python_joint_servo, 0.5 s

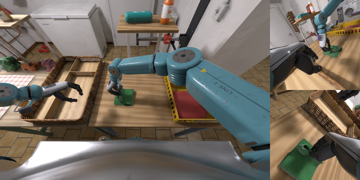R joints 87 -12 -112 58 98 -54 -19, 434 111 59, -2 -37 -93, 4 93 -37, 0, tips 16 40 123, 21 55 124, 4 56 124. L joints 65 97 -89 124 129 -22 -39, 354 305 162, -1 -40 -92, -84 50 -20, 26, tips 15 -27 124, 21 -67 125, 4 -67 126. Torso joints 339. Base. Head 0 57. Camera 127 0 581, 54 0 -84, 0 -100 0
right.servo_j([1.510, -0.212, -1.959, 1.014, 1.717, -0.937, -0.326])
right.gripper.move(0.000)
right.move_thumb(0.016, 0.040, 0.123)
right.move_index(0.021, 0.055, 0.124)
right.move_middle(0.004, 0.056, 0.124)
left.servo_j([1.136, 1.697, -1.547, 2.157, 2.247, -0.376, -0.674])
left.gripper.move(0.026)
left.move_thumb(0.015, -0.027, 0.124)
left.move_index(0.021, -0.067, 0.125)
left.move_middle(0.004, -0.067, 0.126)
torso.move(0.339)
base.move(0.000, 0.000, 0.000)
head.move(0.001, 1.000)

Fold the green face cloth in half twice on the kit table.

right.servo_j([1.490, -0.260, -1.954, 0.945, 1.699, -0.983, -0.341])
right.move_thumb(0.017, 0.051, 0.119)
right.move_index(0.020, 0.049, 0.122)
right.move_middle(0.004, 0.054, 0.123)
left.servo_j([1.137, 1.698, -1.547, 2.157, 2.249, -0.377, -0.675])
left.move_thumb(0.015, -0.026, 0.124)
left.move_index(0.021, -0.067, 0.126)
left.move_middle(0.004, -0.067, 0.125)
